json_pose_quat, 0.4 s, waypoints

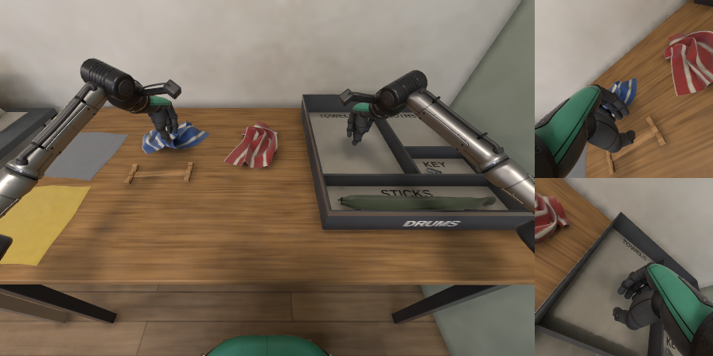R 640 -257 142, 0 0 -100, 100 -3 0, 23, tips 15 27 124, 21 66 126, 4 65 125, -12 67 121, -27 68 110. L 614 270 172, 0 0 -100, -100 0 0, 28, tips 15 -25 124, 21 -68 125, 4 -69 125, -13 -68 122, -27 -71 109. Base. Head 0 43. Camera 120 0 534, 67 0 -74, 0 -100 0
{"right": {"position": [0.640, -0.257, 0.142], "rotation": [0.003, 0.716, 0.698, 0.000], "gripper": 0.023, "thumb": [0.015, 0.027, 0.124], "index": [0.021, 0.066, 0.126], "middle": [0.004, 0.065, 0.125], "ring": [-0.012, 0.067, 0.121], "little": [-0.027, 0.068, 0.110]}, "left": {"position": [0.614, 0.270, 0.172], "rotation": [0.002, -0.708, 0.706, 0.001], "gripper": 0.028, "thumb": [0.015, -0.025, 0.124], "index": [0.021, -0.068, 0.125], "middle": [0.004, -0.069, 0.125], "ring": [-0.013, -0.068, 0.122], "little": [-0.027, -0.071, 0.109]}, "base": [0.000, 0.000, 0.000], "head": [-0.001, 0.749]}

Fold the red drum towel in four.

{"right": {"position": [0.644, -0.209, 0.142], "rotation": [0.003, 0.708, 0.706, 0.000], "thumb": [0.015, 0.027, 0.125], "index": [0.021, 0.066, 0.125], "ring": [-0.012, 0.066, 0.121]}, "left": {"ring": [-0.013, -0.069, 0.122]}}
